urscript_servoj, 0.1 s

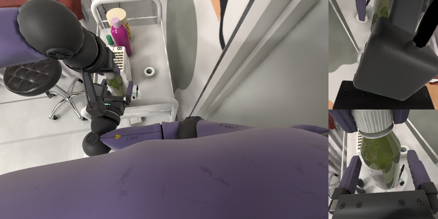R joints 31 -12 -87 78 -55 -102 91, 337 91 896, 95 -25 -17, -25 -97 0, 68. L joints 89 46 -87 131 66 -87 -103, 334 91 967, 34 -5 -94, 15 99 0, 28. Torso joints 368. Camera 97 -7 1264, 35 -6 -93, -17 -99 0
servoj([0.5373, -0.2085, -1.5136, 1.3664, -0.9582, -1.7789, 1.5802]) # right
rq_move(0) # right
servoj([1.5497, 0.8019, -1.5269, 2.2930, 1.1500, -1.5146, -1.8013]) # left
rq_move(149) # left
set_torso([0.368])

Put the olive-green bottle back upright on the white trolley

servoj([1.5506, 0.8021, -1.5263, 2.2935, 1.1509, -1.5152, -1.8012]) # left
rq_move(255) # left
